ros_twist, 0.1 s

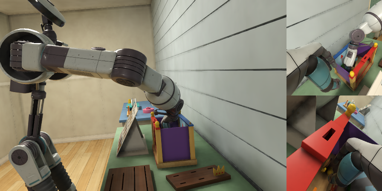R 644 49 840, 1 -4 -100, -8 100 -4, 21, tips 21 29 154, 23 87 155, 8 54 93. L 584 215 1102, -13 -26 -96, -89 45 0, 38, tips 21 -29 153, 30 -87 154, 6 -87 155. Base. Camera 474 -1225 1252, 4 99 -11, 100 -5 -9

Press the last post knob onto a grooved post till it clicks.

right_twist: {linear: {x: 0.000, y: 0.000, z: 0.000}, angular: {x: 0.00, y: 0.00, z: 0.00}}
right_gripper: {position: 0.021}
right_thumb: {thumb_x: 0.000, thumb_y: 0.000, thumb_z: 0.000}
right_index: {index_x: 0.000, index_y: 0.000, index_z: 0.000}
right_middle: {middle_x: 0.000, middle_y: 0.000, middle_z: 0.000}
left_twist: {linear: {x: 0.000, y: 0.000, z: 0.000}, angular: {x: 0.00, y: 0.00, z: 0.00}}
left_gripper: {position: 0.038}
left_thumb: {thumb_x: 0.000, thumb_y: 0.000, thumb_z: 0.000}
left_index: {index_x: 0.000, index_y: 0.000, index_z: 0.000}
left_middle: {middle_x: 0.000, middle_y: 0.000, middle_z: 0.000}
cmd_vel: {linear: {x: 0.000, y: 0.000}, angular: {z: 0.00}}
